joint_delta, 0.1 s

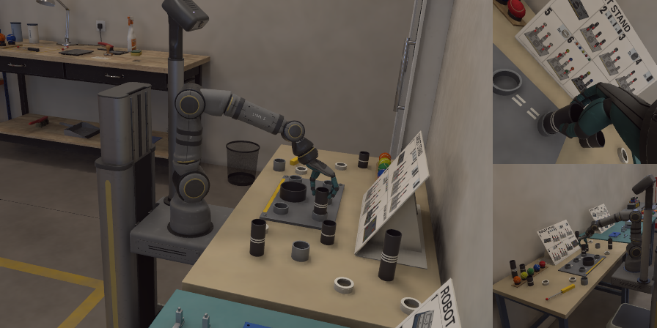R joints -34 -8 -19 118 -22 35 28, 463 76 95, 1 -3 -100, 100 0 1, 34, tips 13 16 105, 18 62 105, 3 62 106. Torso joints 355. Base. Camera 585 -1310 701, -24 90 -36, 96 28 5

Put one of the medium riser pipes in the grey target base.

R502503500506499491502485t500512498i500494499m500495499 B500500500
